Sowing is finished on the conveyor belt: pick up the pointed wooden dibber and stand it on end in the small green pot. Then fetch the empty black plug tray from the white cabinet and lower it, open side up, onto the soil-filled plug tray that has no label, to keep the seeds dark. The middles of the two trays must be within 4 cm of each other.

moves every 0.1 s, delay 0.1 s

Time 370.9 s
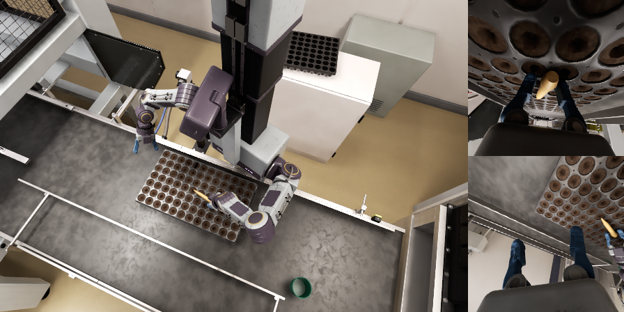C564 R403756383482589458590532530072e462678393 L473808340463589525444500417020e520717292

hold
hold
hold
hold
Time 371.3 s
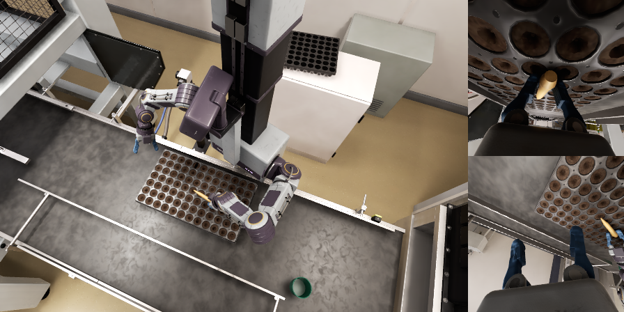C564 R403756383482589458590532530072e462678393 L473808340463589525444500417019e520717292

L500490500
L500479500
L500463500
L500453500
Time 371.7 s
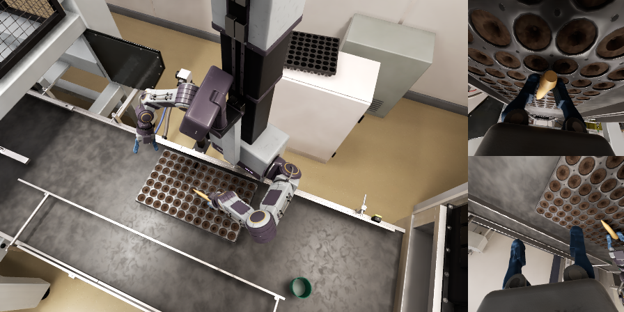C564 R403756383482589458590532530072e462678393 L473802340463589525444500417019e523712293

L499451500
L500456500
L500468501
L500478501
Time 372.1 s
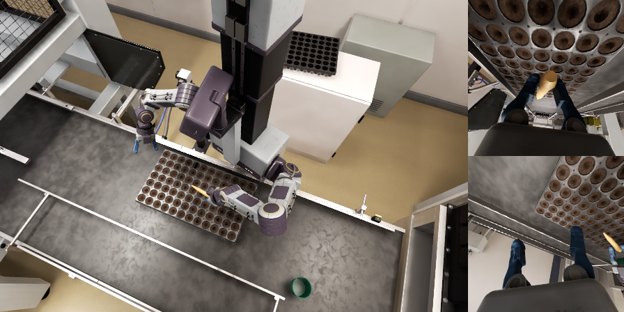C564 R403756383482589458590532530072e462678393 L473787340462589525444499417019e531701296

L500488500
hold
hold
hold
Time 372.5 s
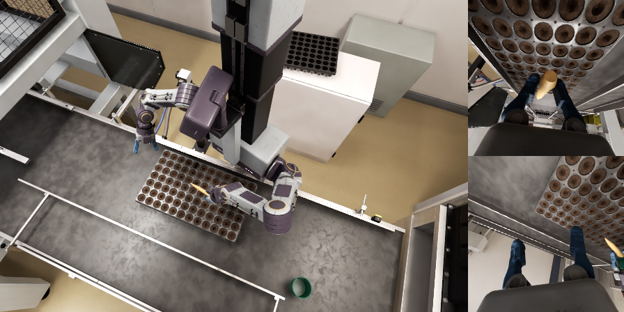C564 R403756383482589458590532530072e462678393 L473784340463589525444500417019e532699297

hold
R499501497500495502500e497503494 L507499493499500498500
R498501494500489504500e494504488 L516497485497500495500
R498502490501484507500 L529493473494501491500
R497502489501481508500 L538491464492502488500
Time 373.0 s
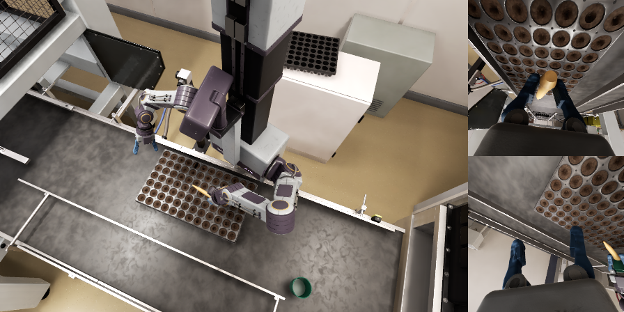C564 R403757381483588456584536541072e460679390 L479782334468592522443500418019e537698297

R497503488501479509500 L546489456490502485500e541489503
R497503488501478509500 L550489453489502484500
R497502487501478509500 L552489451488502483500
R497502487501478509500 L553489451488502483500
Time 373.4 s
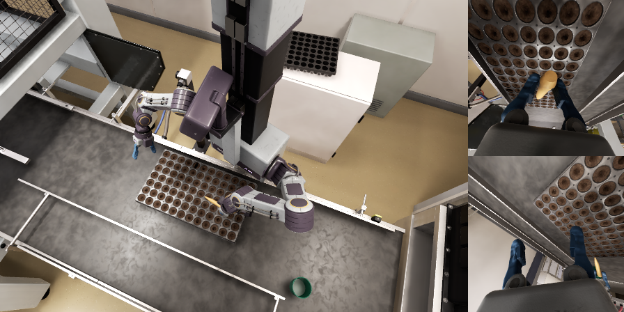C564 R402758377485587454569543558072e458680389 L493779321482598512441499419019e551695298

R497502488501478509500 L553489450488502482500
R497503488501479509500 L553489450488501482500
R497503488501479509500 L553490450488501482500e519494510
R497503488501479509500 L553491450487502483500e516498506
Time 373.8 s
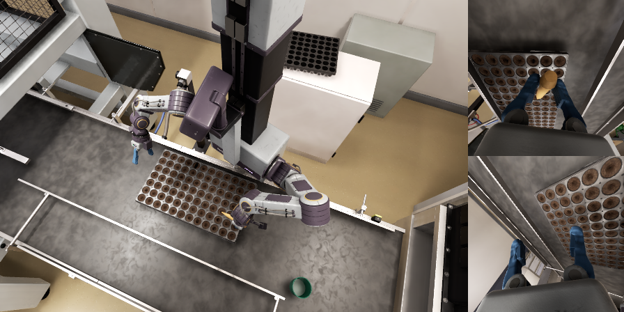C564 R401759373488587452545548575072e455680389 L512775302503600498440500420019e561692301

R497502488501478509500 L554492450487502483500
R497502488501478509500 L554492449487502483500
R497502488501480508500 L554492449487502483500
R498502489500482507500 L554492449487502483500
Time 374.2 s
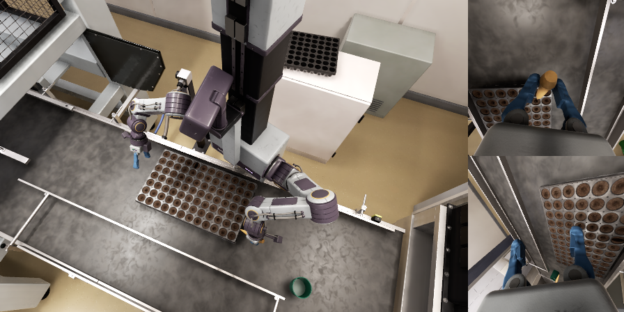C564 R400759369492586450522550584072e452681388 L528773287519597485438500421019e566692303

R498502492500486505500 L554493449486502483500e497490511
R499501495500491504500 L554494449486502482500e491486514
L554494449486502483500e488487512
R500500499 L553493450486502483500e491494505
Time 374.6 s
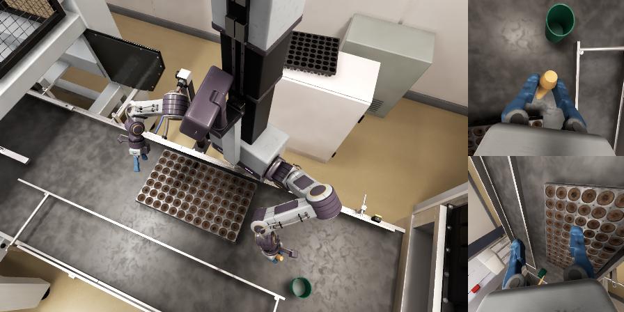C564 R399760367494586450509551586072e450682387 L545772270536589471437501423019e565689306

L552494451486502484500e489496502
L550495453487502485500e489500497
L543495459488502487500e492502495
L535495466490502489500
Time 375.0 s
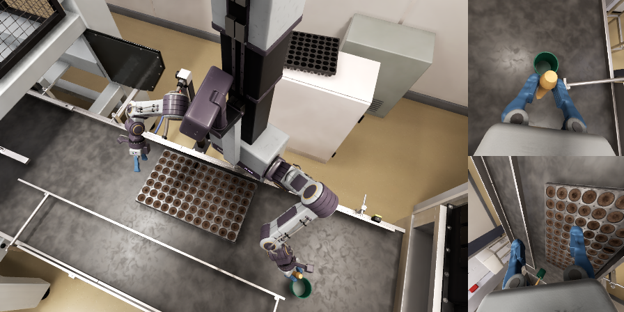C564 R399760367493586450508551586072e450682387 L562770254549577459435500424019e562689306

L525497476492502492500
L516498484495501494500
hold
hold
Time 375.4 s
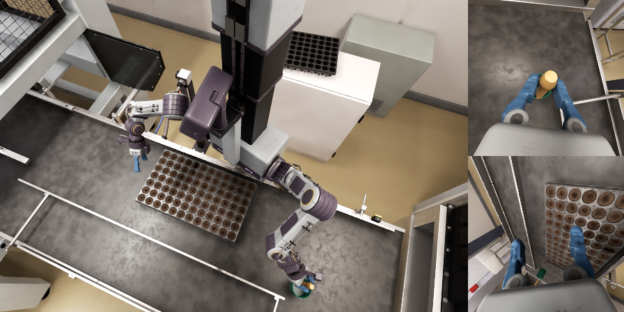C564 R399760367493586450509551586072e450682387 L569770248554570453434500424019e562690304

hold
hold
L505501492500501496500
L509504484500501493500
L509515479499501489500
